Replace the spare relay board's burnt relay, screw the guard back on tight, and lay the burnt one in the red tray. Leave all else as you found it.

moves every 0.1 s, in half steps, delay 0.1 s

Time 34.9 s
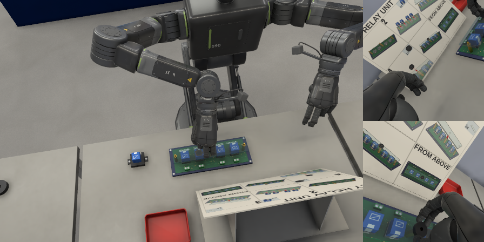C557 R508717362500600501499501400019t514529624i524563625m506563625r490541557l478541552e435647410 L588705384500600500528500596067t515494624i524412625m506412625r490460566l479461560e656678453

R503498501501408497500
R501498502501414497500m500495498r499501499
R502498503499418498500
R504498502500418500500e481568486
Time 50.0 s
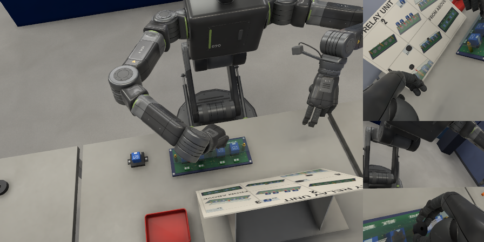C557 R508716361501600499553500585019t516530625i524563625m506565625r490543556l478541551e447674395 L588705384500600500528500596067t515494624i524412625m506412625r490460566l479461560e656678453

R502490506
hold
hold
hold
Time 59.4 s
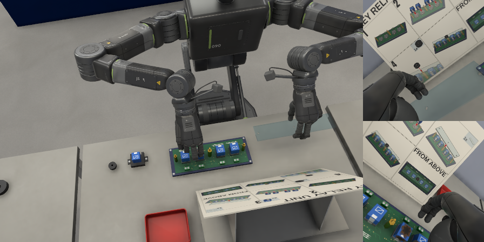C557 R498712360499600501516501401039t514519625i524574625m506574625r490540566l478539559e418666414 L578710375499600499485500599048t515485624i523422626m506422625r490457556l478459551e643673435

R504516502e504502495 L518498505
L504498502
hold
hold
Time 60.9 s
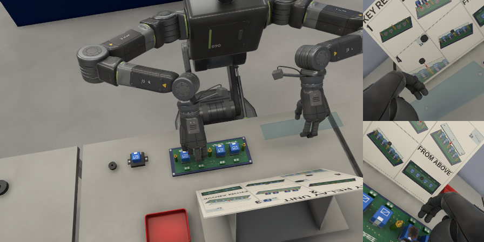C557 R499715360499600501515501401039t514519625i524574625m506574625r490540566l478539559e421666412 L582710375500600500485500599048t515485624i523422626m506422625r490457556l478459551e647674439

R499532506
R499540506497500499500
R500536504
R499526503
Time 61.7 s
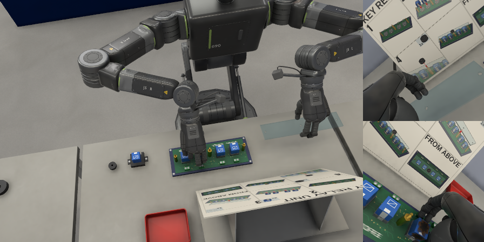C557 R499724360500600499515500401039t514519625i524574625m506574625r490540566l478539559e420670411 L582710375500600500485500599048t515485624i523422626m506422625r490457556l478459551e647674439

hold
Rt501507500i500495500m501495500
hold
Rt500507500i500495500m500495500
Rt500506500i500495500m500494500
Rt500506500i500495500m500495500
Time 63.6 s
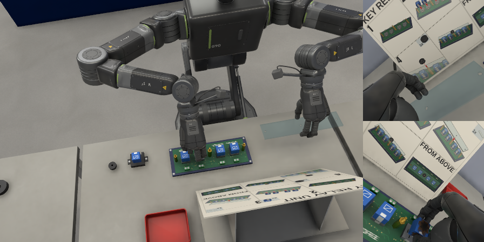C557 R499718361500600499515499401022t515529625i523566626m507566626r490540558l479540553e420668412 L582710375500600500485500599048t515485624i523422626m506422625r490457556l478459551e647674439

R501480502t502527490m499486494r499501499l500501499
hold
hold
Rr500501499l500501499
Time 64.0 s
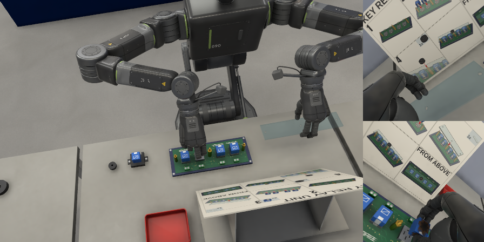C557 R499714360500600500515500401022t515529625i523566626m507566626r490541557l478541552e420666412 L582710375500600500485500599048t515485624i523422626m506422625r490457556l478459551e647674439

hold
R500498504t502526491i499487496m499487495r500502499
R506498513t501523492i499488496m499488495
R513498525t501521493i499489497m499489496
R529496545t501519494i499490497m499490496
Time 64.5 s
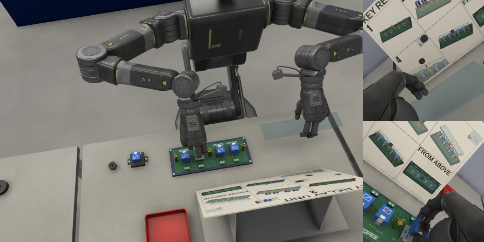C557 R500714362500600500515500401022t515529625i524566625m507566626r490543556l478542551e420666412 L582710375500600500485500599048t515485624i523422626m506422625r490457556l478459551e647674439

R542496566t501518494i499491497
R553496583t501518495i499492498e531474482
R553502587t501517495m499491497
R545526574m499492497
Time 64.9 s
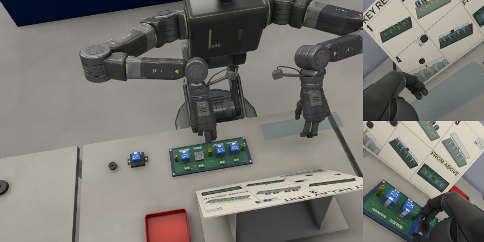C557 R510714378500600499515499401023t515528625i524566625m506566626r490543556l478542551e427661409 L582710375500600500485500599048t515485624i523422626m506422625r490457556l478459551e647674439

R531552552
R516558525
R505548511t502517495i498493498
R500532504
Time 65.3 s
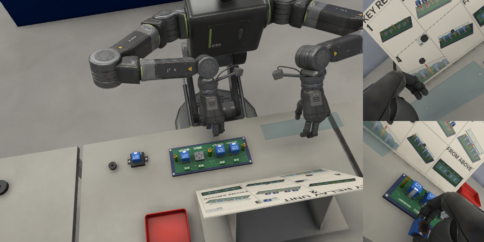C557 R514724385500600499515500401023t515528625i524566625m506566626r490543556l478542551e432664404 L582710375500600500485500599048t515485624i523422626m506422625r490457556l478459551e647674439

R498518504t501516496e496506498
R498506501e500498500
hold
hold
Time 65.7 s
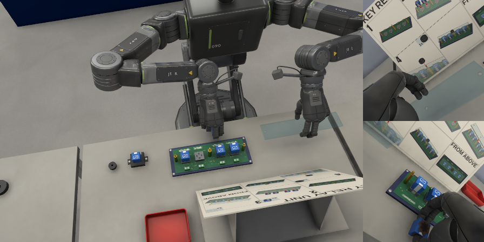C557 R514727385500600500515500401023t515528625i523566625m506566625r490543556l478542551e432666404 L582710375500600500485500599048t515485624i523422626m506422625r490457556l478459551e647674439

hold
R499500503t501512497i500494499m500494498
Rt500504499i500498499m500498499
Rt500499500i500501500m500501500
Rt500499500m500501500
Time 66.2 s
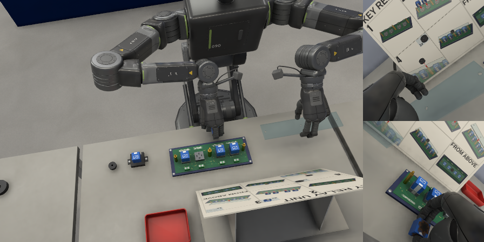C557 R514727385500600500515500401024t515527625i524567625m506567625r490543556l478542551e432666404 L582710375500600500485500599048t515485624i523422626m506422625r490457556l478459551e647674439

Rt500498500i500502500m500502500
Rt500498500i500503500m500502500
Rt500494500i500506500m500505500r500499501l500499501
Rt500494500m500505500r500499502
Rr500498506l501498505
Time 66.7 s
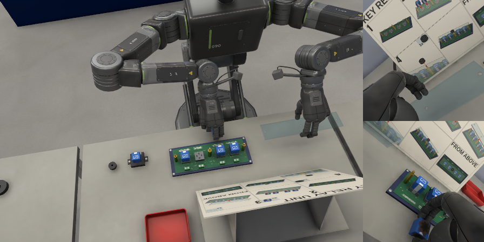C557 R514728385500600500515500401034t515523625i524572625m506571626r490543556l478542551e432666403 L582710375500600500485500599048t515485624i523422626m506422625r490457556l478459551e647674439

Rr500499504l501499503
Rr500497504l501499506
Rr500499505 Lt502477496i500512498m499511498
R498494501l500499504
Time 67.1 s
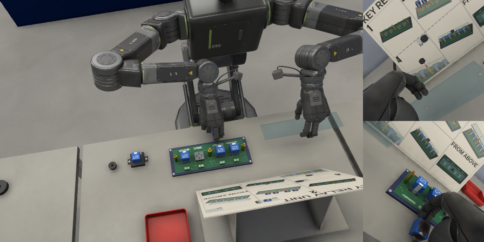C557 R514728385500600500515500401039t515519625i524574625m506574626r490540562l479540557e432666403 L582710375500600500485500599048t515485624i523422626m506422625r490457556l478459551e647674439

R498484501r500501503
R498470501
R489446498
R471432492
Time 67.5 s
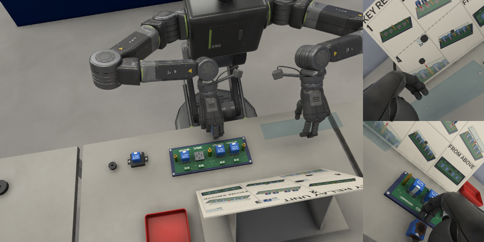C557 R513722384500600500515500401039t515519625i524574625m506574626r490540566l478539559e431664405 L582710375500600500485500599048t515485624i524422625m506422626r490457556l478459551e647674439

R438448480
R409474468e411516564
R394492464e405530575
R389496464e413536579 Le501494502
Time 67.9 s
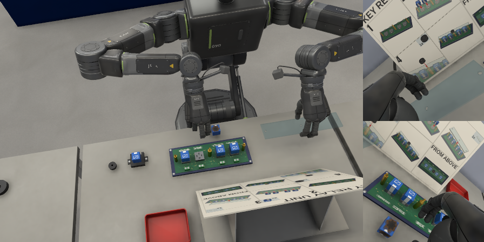C557 R500715380500600499515500401039t515519625i524574625m506574626r490540566l478539559e420664413 L582710375500600500485500599048t515485624i524422625m506422626r490457556l478459551e647674439

R392500465e425542576
R394496464e439538575
R394498464e449532573
R394498464
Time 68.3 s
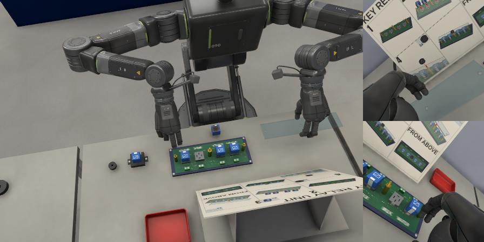C557 R477715372500600500515500401039t515519625i524574625m506574626r490540566l478539559e404672430 L582710375500600500485500599048t515485624i524422625m506422626r490457556l478459551e647673439

R394498464
R395498465
R401500468
R413504472
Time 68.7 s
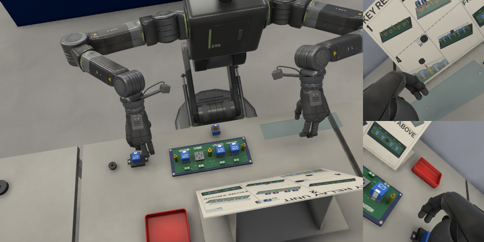C557 R455715364500600500515500401039t515519625i524574625m506574626r490540566l478539559e396678442 L582710375500600500485500599048t515485624i524422625m506422626r490457556l478459551e647673439

R446514482
R477520493
R496514500
hold
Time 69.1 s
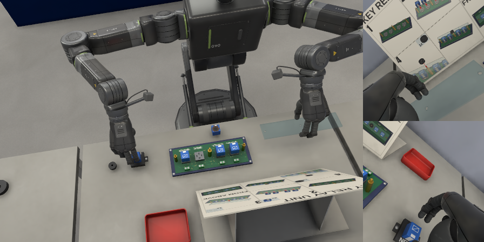C557 R445718360500600500515500401039t515519625i524574625m506574626r490540566l478539559e394681447 L582710375500600500485500599048t515485624i524422625m506422626r490457556l478459551e647673439

R502498503500500500500
hold
R501498502
R503502501
R502508499
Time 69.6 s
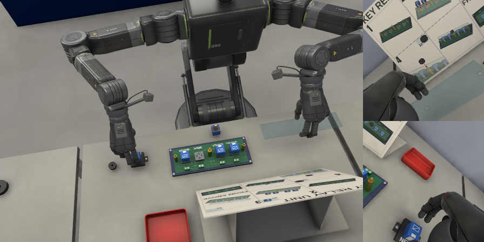C557 R445719360500600500515500401039t515519625i524574625m506574626r490540566l478539559e394681447 L582710375500600500485500599048t515485624i524422625m506422626r490457556l478459551e647673439

R502518499
R500528500500498500500
R501532502
R501526502
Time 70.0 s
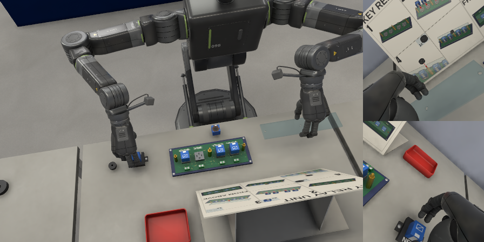C557 R445724360500600500516500401039t515519625i524574625m506574626r490540566l478539559e394682447 L582710375500600500485500599048t515485624i524422625m506422626r490457556l478459551e647673439

R501514502
hold
hold
hold
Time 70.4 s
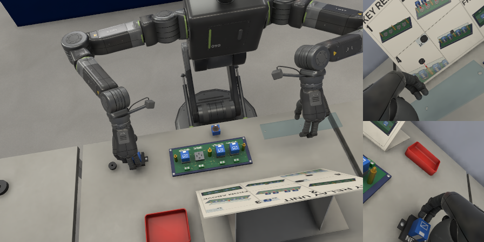C557 R445727360500600500516500401039t515519625i524574625m506574626r490540566l478539559e394682447 L582710375500600500485500599048t515485624i524422625m506422626r490457556l478459551e647673439

hold
hold
R504496502
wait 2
Li498512498m501511498
hold
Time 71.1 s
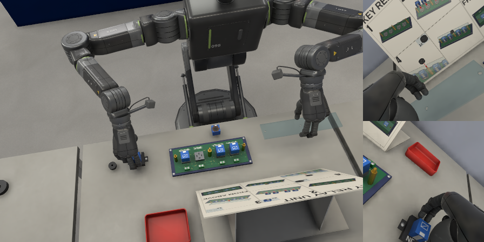C557 R445727360500600500516500401039t515519625i524574625m506574626r490540566l478539559e394682447 L582710375500600500485500599048t515485624i524422625m506422626r490457556l478459551e647673439

hold
Rt500507500i500495500m500495500
hold
Rt500507500i500495500m500494500
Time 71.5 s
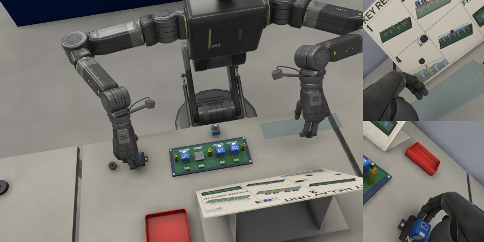C557 R445727360500600500516500401034t515522625i524571626m506571626r490540566l478539559e394682447 L582710375500600500485500599048t515485624i523422625m507422626r490457556l478459551e647673439

Rt500506500i500495500m500494500
Rt500506500i500495500m500494500
Rt500501500i500494500m500500499
Rt500507498i500498499m500497498
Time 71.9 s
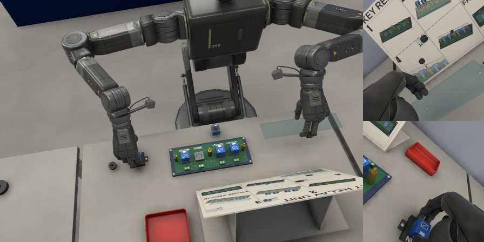C557 R445727360500600500516500401025t515527625i524567626m506566626r490540566l478539559e394682447 L582710375500600500485500599048t515485624i523422625m507422626r490457556l478459551e647673439

Rt501513496i499496498m500495497r500500497l501501498
Rt502518495i499495498m500492498
Rt502516495i499493498r500500497l501501497
R501490502t501515496r500500497
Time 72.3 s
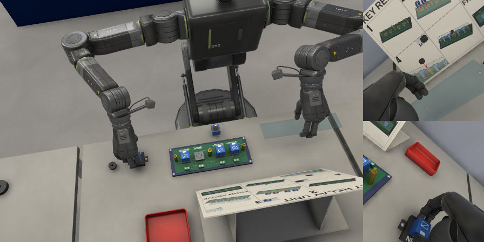C557 R445727360500600500516500401023t515528625i524567625m506567625r490540563l479540557e394682447 L582710375500600500485500599048t515485624i523422625m507422626r490457556l478459551e647673439

R501482502m500492497l500500498
R501466502t501514496r500500497l500500498
R502450503
R514434503r500501497l500501498
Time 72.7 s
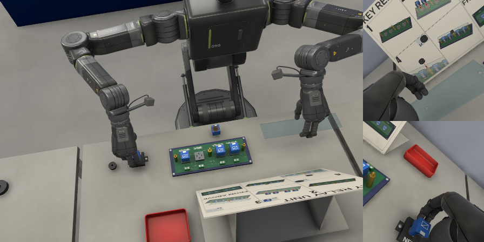C557 R445722360500600500516500401023t515528625i524567625m507566625r490540560l479540555e394682447 L582710375500600500485500599048t515485624i523422625m507422626r490457556l478459551e647673439

R534424502e512472471
R565436501r500501498l500501498e520464457 Le501496502
R592466503
R609492504r500501498l500501498
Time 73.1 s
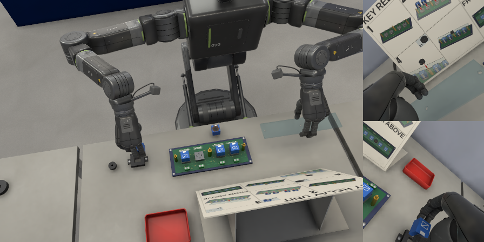C557 R454710360500600500516500401023t515528625i524567625m507566625r490541558l478541553e396677442 L582710375500600500485500599048t515485624i523422625m507422626r490457556l478459551e647673440

R611496503 Lt503477496m499511497
R614498503e552466426
R612496504500502500500e560462426
R612496504e565464427
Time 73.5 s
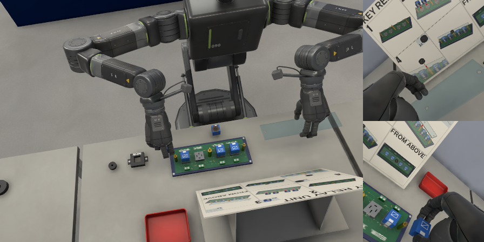C557 R477710360500600500516500401023t515528625i524567625m507566625r490542556l478542551e405671428 L582710375500600500485500599048t516486624i523422625m506422626r490457556l478459551e647673439

R609500504e572470430
R590514504e560480445
R557538504
R525546503
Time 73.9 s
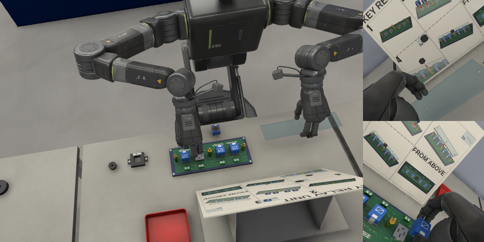C557 R499713360500600500515500401023t515528625i524567625m507566625r490542556l478542551e420665413 L582710375500600500485500599048t517486625i523422625m506422626r490457556l478459551e647673439

R507540503
R501526502 Lt500477495
hold
hold
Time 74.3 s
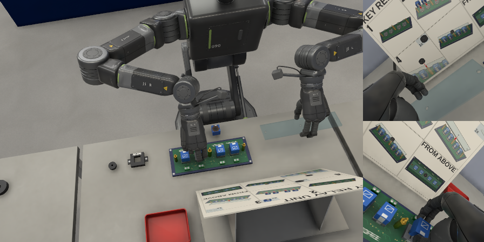C557 R500720360500600500515500401023t515528625i524567625m507566625r490542556l478542551e421667411 L582710375500600500485500599048t516486624i523422625m506422626r490457556l478459551e647673439

hold
R498504504498500501500
R498510504497500502500
R498512504
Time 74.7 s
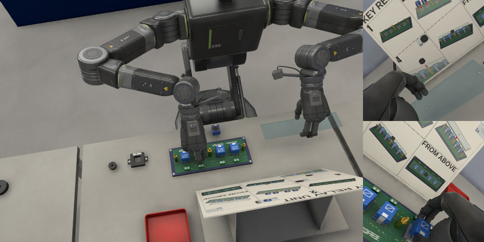C557 R499720360499600500515500401023t515528625i524567625m507566625r490542556l478542551e421668411 L582710375500600500485500599048t516486624i523422625m506422626r490457556l478459551e647673439

R498508501
R499506503
R499504503
R499502503
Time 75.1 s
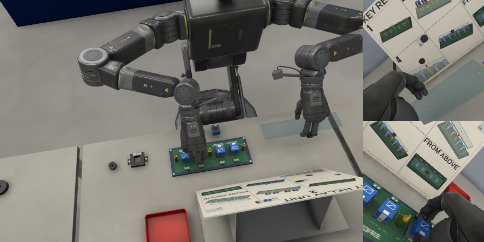C557 R499722360499600499515499401023t515528625i524567625m507566625r490542556l478542551e420669411 L582710375500600500485500599048t516486624i523422625m506422626r490457556l478459551e647673439

hold
hold
R499506503t503523492i499489497m499488496
R499512503t504534486i498483495m499483493r499501500
R499518503t504534485
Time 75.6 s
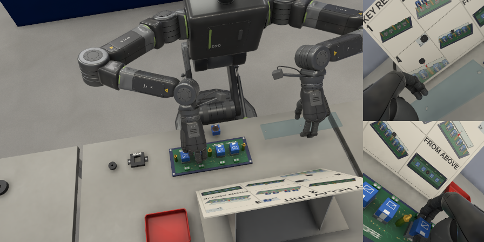C557 R499723360499600499515499401023t515529624i524567625m507566625r490542556l478542551e420669411 L582710375500600500485500599048t516486624i523422625m506422626r490457556l478459551e647673439

R499522503i497482494m499482492
R499526503
R498528501
R498520501
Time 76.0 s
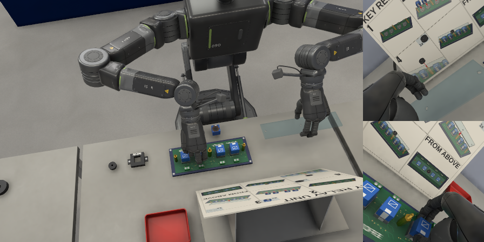C557 R499724360499600498515498401021t515529624i524566625m506566625r490543556l478542551e420670411 L582710376500600500485500599048t516486624i523422625m506422626r490457556l478459551e647673439

R499506503
R499498503
R499492503e501488502 Lt500477496i500511498
R499492503
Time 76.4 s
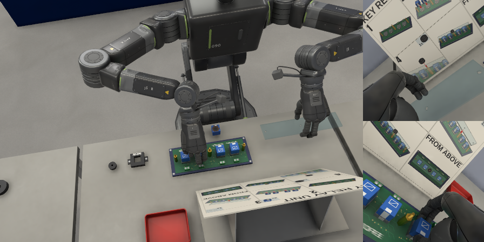C557 R499725360499600499515499401022t515529624i523566625m506565625r490543556l478542551e420670411 L582710375500600500485500599048t516486624i523422625m506422626r490457556l478459551e647673439

hold
R499492503
hold
hold
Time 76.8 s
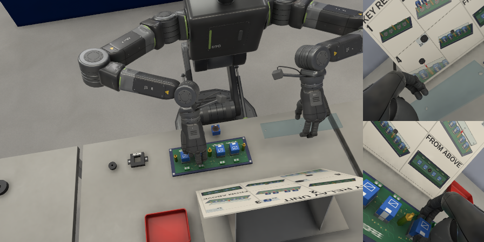C557 R499725360499600499515499401022t515528624i523566625m506566625r490543556l478542551e420669411 L582710375500600500485500599048t514486624i524422625m507422626r490457556l478459551e647673439

Rt501519495i499491498m500491497
Rt499500500i500499500m500499500
Rt500499500i500501500m500501500
Rt500499499i500501499m500501499
Rt500499499i500502499m500502499
Rt500498500i500502500m500502500 Lt503477496
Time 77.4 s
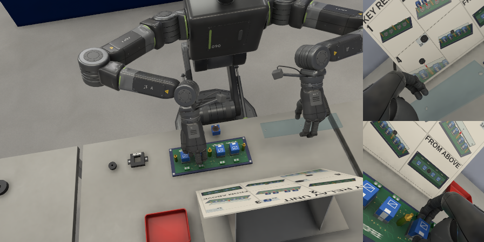C557 R499724360499600499515499401026t515526624i524568625m506568625r490543556l478542551e420669411 L582710375500600500485500599048t514486624i524422625m507422626r490457556l478459551e647673439

Rt500492500i500507500m500507500r500499502l501498502
Rt500494500m500505500r500498506l500499503
Rt500496500i500503500r500499505l501498506
Rl500499503
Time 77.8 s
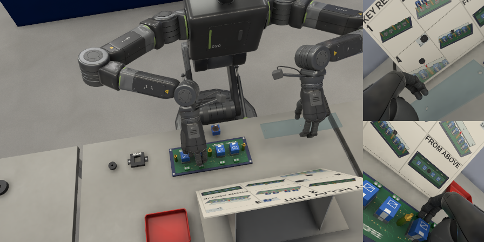C557 R499724360499600499515499401039t515520624i524574625m507573625r490541560l478541553e420669411 L582710375500600500485500599048t515486624i524422625m506422626r490457556l478459551e647673439

R499492503r500500502 L494498502
R499480503r500500502l500500502 L483498499
R497458502 L463498495
R491434501r500500502 L440498491
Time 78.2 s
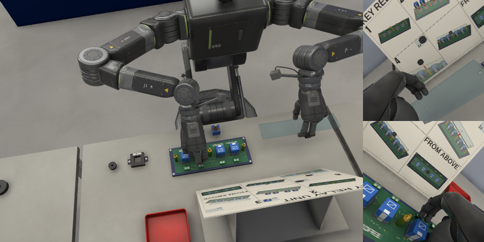C557 R499722361499600499515499401039t515520624i524574625m507574625r490541563l478540557e420668411 L580710375500600500485500599048t515486624i524422625m506422626r490457556l478459551e646673438

R466434498500496500500r500500502l500500502 L419498488
R429456496500490500500 L405498485499498498500
R399482494500484500500r500499501l501500501e432522567 L397500483
R387494494500478500500r500499501l501499501e429528579 L392500483
